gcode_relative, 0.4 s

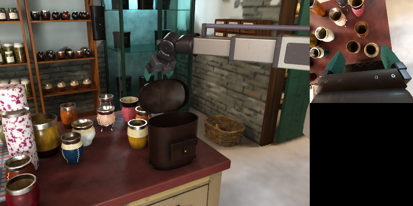R 754 165 353, 58 -16 -80, -26 -97 0, 94. Base. Camera -53 896 616, 70 -62 -34, -66 -75 0

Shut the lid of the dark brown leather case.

G91 G1 X9.8 Y-3.3 Z-23.2 A4.7 B15.7 C0.6 S94.0
